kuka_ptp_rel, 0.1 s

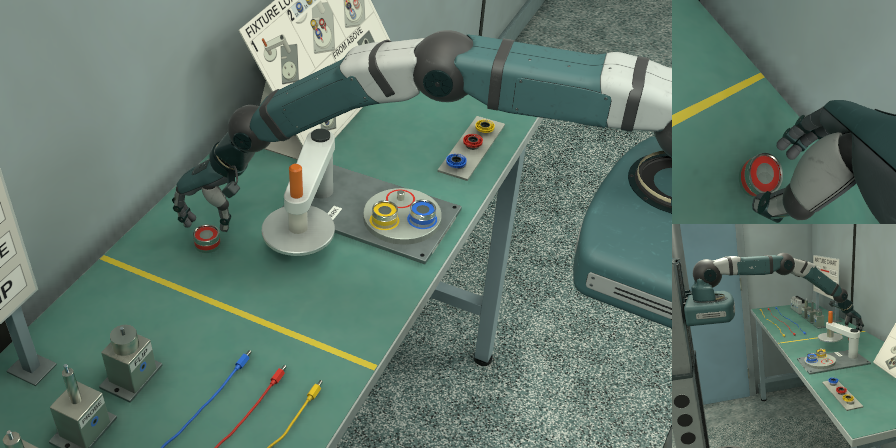R joints -11 81 45 21 0, 790 162 906, -8 -2 -100, 98 20 -8, 54, tips 15 12 125, 21 82 126, 4 81 126. Torso joints 803. Base. Camera -50 1098 1989, 39 -64 -66, -86 -52 -1

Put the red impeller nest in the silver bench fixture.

PTP_REL {A1 -0.01, A2 0.12, A3 -0.19, A4 0.08, A5 0.01}
GRIP(53.8)
